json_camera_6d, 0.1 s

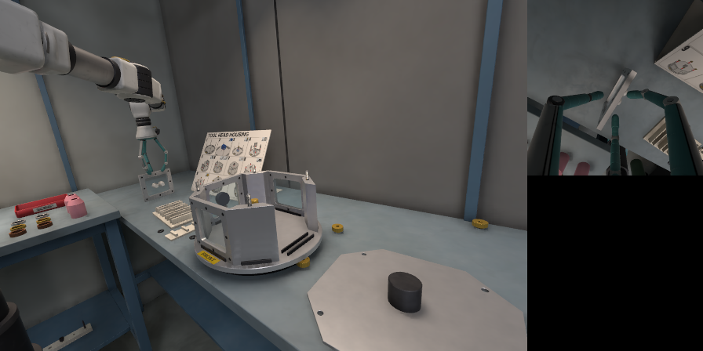R -502 -23 1105, 10 96 25, 74 9 -67, 52, tips 0 -32 200, 28 16 199, -28 16 199. Base. Camera 328, -10 -96 -25
{"arm": {"position": [-0.502, -0.023, 1.105], "rotation": [0.664, -0.252, 0.704, 0.740, 0.091, -0.666], "gripper": 0.052, "thumb": [0.000, -0.032, 0.200], "index": [0.028, 0.016, 0.199], "middle": [-0.028, 0.016, 0.199]}, "base": [0.000, 0.000, 0.000]}

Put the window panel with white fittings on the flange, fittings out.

{"arm": {"position": [-0.502, -0.013, 1.111], "rotation": [0.663, -0.254, 0.704, 0.741, 0.091, -0.665], "gripper": 0.052, "thumb": [0.000, -0.032, 0.200], "index": [0.029, 0.016, 0.200], "middle": [-0.027, 0.016, 0.199]}, "base": [0.000, 0.000, 0.000]}
